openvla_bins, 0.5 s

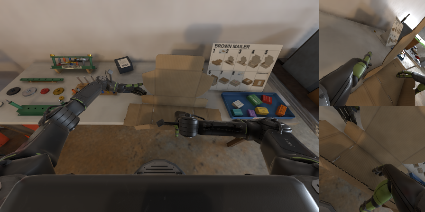R 96 107 606, 0 61 80, 8 -79 60, 96, tips 16 -12 123, 21 105 124, 4 107 125, -13 107 122, -28 103 103. L -126 -57 671, 72 70 -5, -54 51 -67, 0, tips 56 -104 74, 22 -106 124, 4 -107 125, -13 -107 122, -29 -104 102. Base. Head 0 55. Camera 1298, 0 -57 -82

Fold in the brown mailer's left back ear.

138 134 143 127 128 128 253 128 128 128 128 128 128 128 128 128 128 128 128 128 128 128 128 128 128 128 128 128 1 128 128 128 128 128 128 128 128 128 128 128 128 128 128 128 128 128 128 128 128
